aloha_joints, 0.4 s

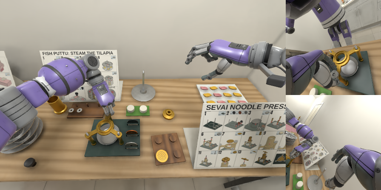R joints 33 59 -10 119 90 -52 -19, 449 -182 362, 32 38 -87, 56 66 50, 60, tips 15 10 124, 24 85 125, 7 85 125, -10 40 66. L joints 72 30 -70 59 100 -98 -116, 446 168 126, 0 0 -100, 79 61 0, 24, tips 15 -26 125, 24 -64 125, 7 -66 125, -10 -43 56. Torso joints 526. Base. Head 0 48. Camera 99 1 620, 67 0 -74, 0 -100 0
[1.260, 0.518, -1.216, 1.027, 1.740, -1.714, -2.018, 0.25, 0.015, -0.026, 0.125, 0.024, -0.064, 0.125, 0.007, -0.066, 0.125, -0.010, -0.043, 0.056, 0.576, 1.036, -0.168, 2.083, 1.574, -0.900, -0.323, 0.62, 0.015, 0.010, 0.124, 0.024, 0.085, 0.125, 0.007, 0.085, 0.125, -0.010, 0.040, 0.066, 0.526, 0.000, 0.000, 0.000, -0.001, 0.838]

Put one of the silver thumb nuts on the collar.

[1.106, 0.751, -1.106, 1.366, 1.753, -1.289, -1.357, 0.38, 0.015, -0.020, 0.124, 0.024, -0.073, 0.125, 0.007, -0.073, 0.125, -0.010, -0.042, 0.059, 0.572, 1.035, -0.169, 2.080, 1.575, -0.899, -0.327, 0.62, 0.015, 0.010, 0.124, 0.024, 0.085, 0.125, 0.007, 0.085, 0.125, -0.010, 0.040, 0.066, 0.527, 0.000, 0.000, 0.000, -0.001, 0.837]
